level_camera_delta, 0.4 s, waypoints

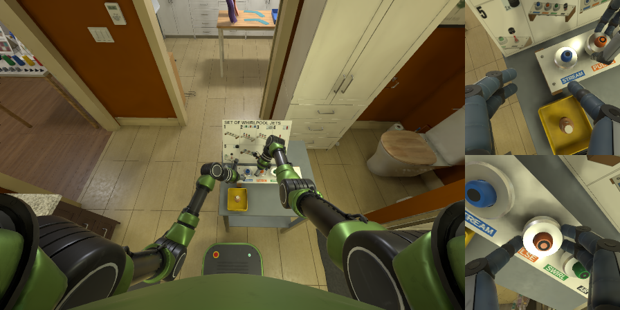R 179 921 469, 4 100 3, 69 -5 72, 48, tips 0 -33 144, 12 32 146, -12 32 146. L 15 837 421, 19 81 55, 88 11 -46, 69, tips 0 44 146, 12 -43 147, -12 -43 147. Base. Camera 1005, 0 84 54, 100 0 0

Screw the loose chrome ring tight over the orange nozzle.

R500503502501616500485t500531491i500475493m500475492 L500500501500500500501t500500500i500500500m500500500 B500500500
